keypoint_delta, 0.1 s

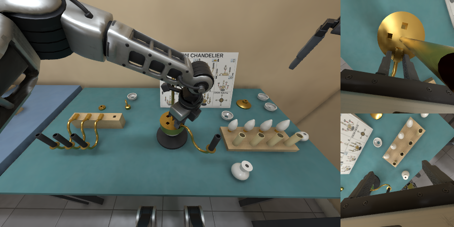R 351 118 244, 8 98 20, 77 7 -64, 110. L 38 342 283, -15 98 15, 71 0 70, 27. Base. Head 0 46. Camera 474, 0 72 70, 100 0 0

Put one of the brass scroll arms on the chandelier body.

R500500500 L500500500503500503497500497 B500500500 E501499
